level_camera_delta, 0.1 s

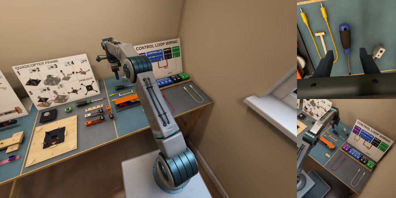R -234 508 682, 0 100 1, -33 -1 94, 50. Base. Camera 642, 0 75 66, 100 0 0

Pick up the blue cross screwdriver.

R500500500500500500500 B500500500
